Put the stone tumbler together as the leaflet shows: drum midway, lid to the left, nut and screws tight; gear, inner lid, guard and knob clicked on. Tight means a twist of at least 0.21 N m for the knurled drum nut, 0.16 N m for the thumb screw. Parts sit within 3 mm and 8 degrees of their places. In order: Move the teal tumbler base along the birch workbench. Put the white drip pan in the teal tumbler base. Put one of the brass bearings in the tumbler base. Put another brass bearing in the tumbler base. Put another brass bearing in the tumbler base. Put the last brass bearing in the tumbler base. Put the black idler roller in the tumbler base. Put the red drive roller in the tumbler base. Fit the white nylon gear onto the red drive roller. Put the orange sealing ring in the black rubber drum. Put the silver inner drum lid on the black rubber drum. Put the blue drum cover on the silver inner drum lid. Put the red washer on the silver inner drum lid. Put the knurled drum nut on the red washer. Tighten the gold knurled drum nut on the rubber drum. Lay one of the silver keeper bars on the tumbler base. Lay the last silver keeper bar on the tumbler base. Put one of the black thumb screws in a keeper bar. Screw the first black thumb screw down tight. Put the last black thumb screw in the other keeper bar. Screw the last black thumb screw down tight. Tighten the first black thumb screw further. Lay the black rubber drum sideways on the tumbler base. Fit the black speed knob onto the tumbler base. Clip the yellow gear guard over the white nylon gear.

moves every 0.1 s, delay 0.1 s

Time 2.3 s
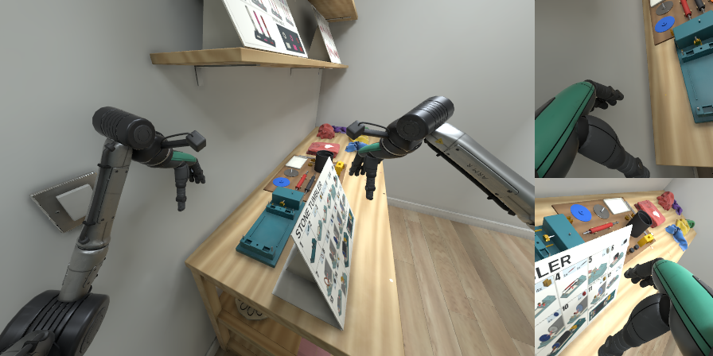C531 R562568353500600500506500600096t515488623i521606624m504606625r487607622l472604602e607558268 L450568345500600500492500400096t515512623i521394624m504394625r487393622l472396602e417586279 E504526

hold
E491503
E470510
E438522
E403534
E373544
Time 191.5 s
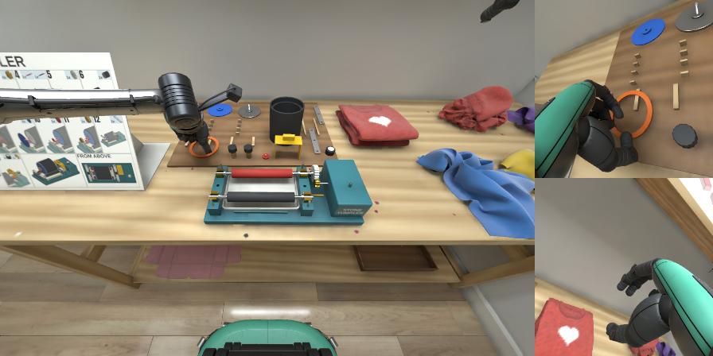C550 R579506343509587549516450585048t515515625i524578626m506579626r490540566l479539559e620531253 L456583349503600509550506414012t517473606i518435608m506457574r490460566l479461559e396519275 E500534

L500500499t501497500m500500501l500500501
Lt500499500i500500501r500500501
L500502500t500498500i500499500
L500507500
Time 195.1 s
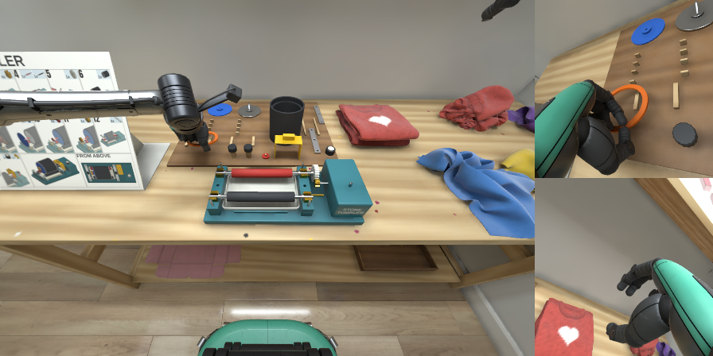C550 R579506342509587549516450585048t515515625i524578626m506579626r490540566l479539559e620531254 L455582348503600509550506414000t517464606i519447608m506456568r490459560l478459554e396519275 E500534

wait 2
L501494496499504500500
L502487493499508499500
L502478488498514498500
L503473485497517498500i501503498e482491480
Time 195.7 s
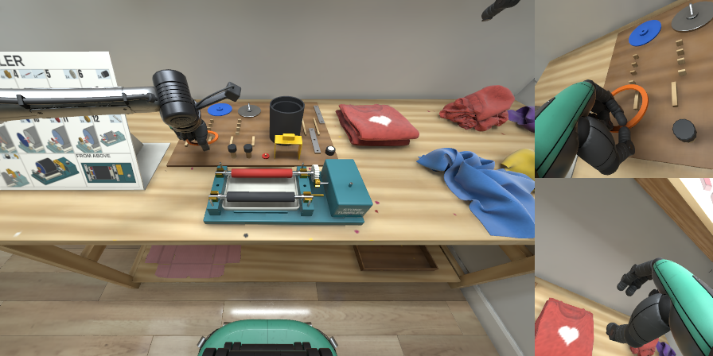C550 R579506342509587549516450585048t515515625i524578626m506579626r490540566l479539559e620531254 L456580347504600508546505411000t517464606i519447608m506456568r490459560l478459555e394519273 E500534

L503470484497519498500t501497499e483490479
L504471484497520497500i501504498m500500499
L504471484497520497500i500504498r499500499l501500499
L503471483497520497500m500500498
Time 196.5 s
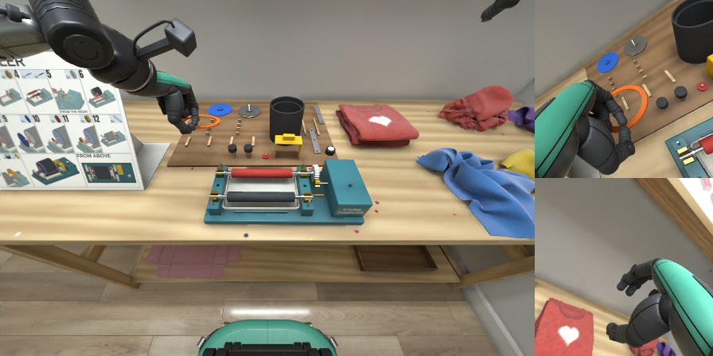C550 R579506342509587549516450585048t515515625i524578626m506579626r490540566l479539559e620531254 L459557334512599496495497400000t518464606i519447609m506456566r490458558l479459553e383516259 E500534

L501491495499506499500
hold
hold
L500499500
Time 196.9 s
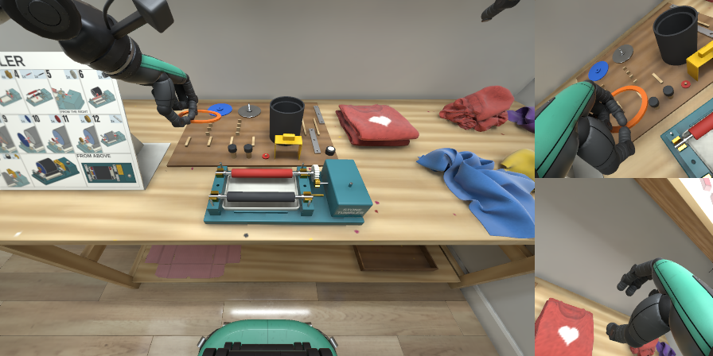C550 R579506342509587549516450585048t515515625i524578626m506579626r490540566l479539559e620531254 L460553331513599493484495401000t518464606i519447609m506456565r490458558l478459552e382515257 E500534

hold
L500499500501502499500
L499499500504504498500
L498499499506506497500
L498499499507506496500
L499500499505505497500
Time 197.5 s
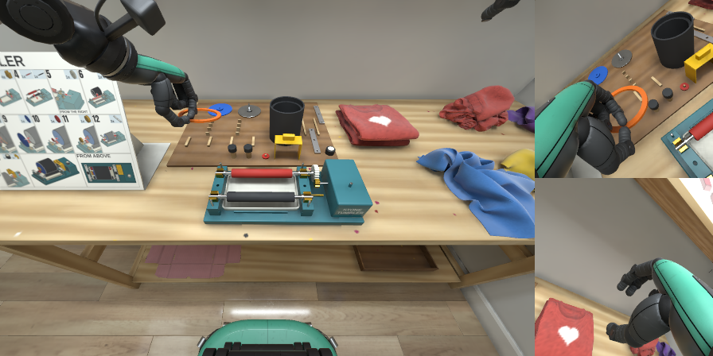C550 R579506342509587549516450585048t515515625i524578626m506579626r490540566l479539559e620531254 L459552332516599498478501402000t518464606i519447609m506456565r490458558l478459552e380518254 E500534

L499500500
hold
hold
hold
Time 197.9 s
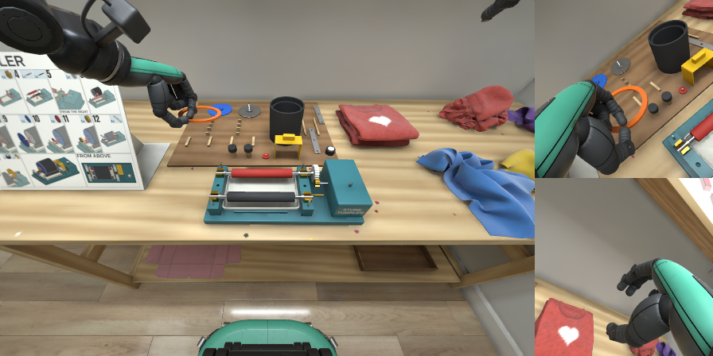C550 R579506342509587549516450585048t515515625i524578626m506579626r490540566l479539559e620531254 L459552332518598500475505403000t518464606i519447609m506456565r490458558l478459552e379519253 E500534

hold
B503494500
B509484500
R502501501500500500500 L502500501500500500500 B517472501
B523461500
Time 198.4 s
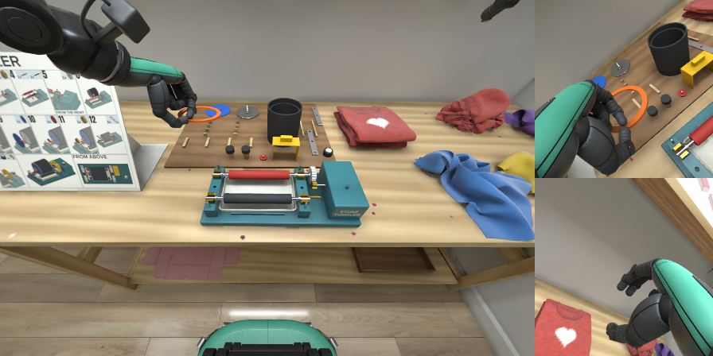C550 R579505343509587549515450585048t515515625i524578626m506579626r490540566l479539559e620531254 L459552332518598501475505403000t518464606i519447609m506456565r490458558l478459552e379519253 E500534

B528452500
R503501501 B531446500
B534443501
B534443501
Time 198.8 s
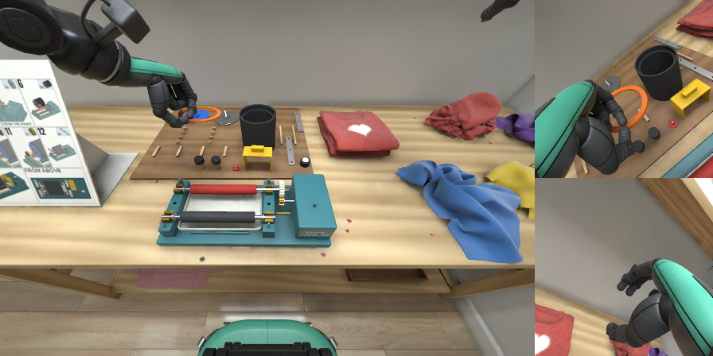C550 R579506342509587549515450585048t515515625i524578626m506579626r490540566l479539559e620531254 L459552332518598500475505403000t518464606i519447609m506456565r490458558l478459552e379519253 E500534

B532446501
L500500500 B529451500
B524458500
B518468500
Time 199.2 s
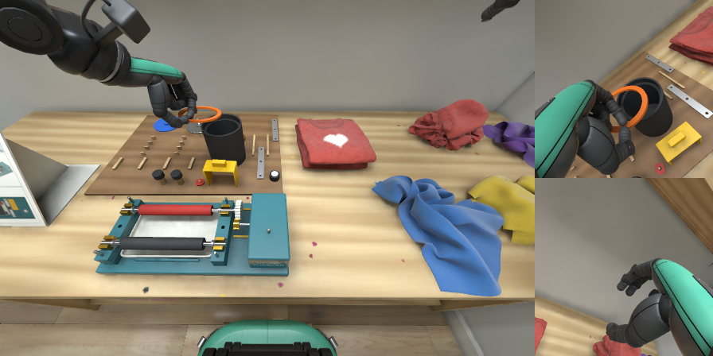C550 R579506342509587549516450585048t515515625i524578626m506579626r490540566l479539559e617531252 L459552332518598500475505403000t518464606i519447609m506456565r490458558l478459552e376519251 E500534

B511480501
hold
L496499498
hold
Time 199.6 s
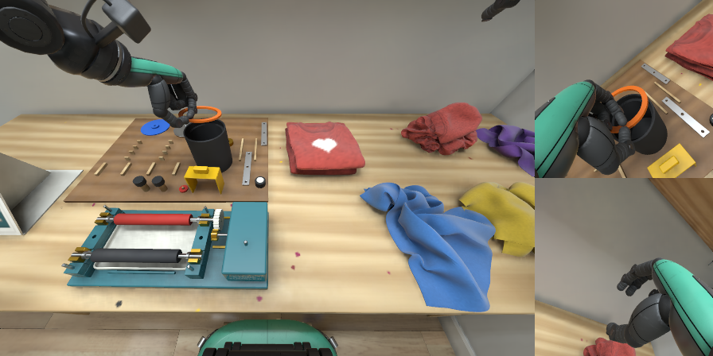C550 R579506342509587549516451585048t515515625i524578626m506579626r490540566l479539559e619531253 L459552332518598500475505403000t518464606i519447609m506456565r490458558l478459552e379519253 E500534

hold
hold
hold
hold
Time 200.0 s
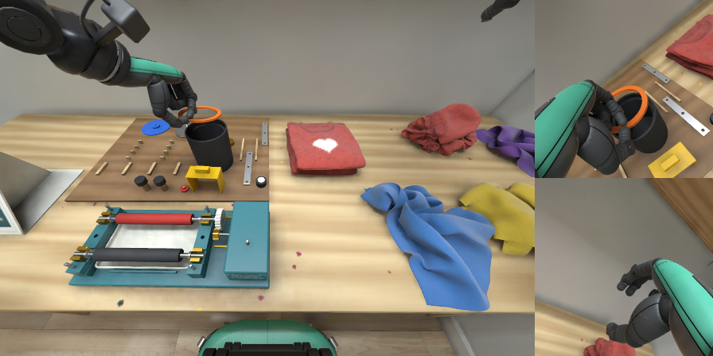C550 R579506342509587549516450585048t515515625i524578626m506579626r490540566l479539559e619531253 L459552332518598500475505403000t518464606i519447609m506456565r490458558l478459552e379519253 E500534

hold
hold
hold
L500506500
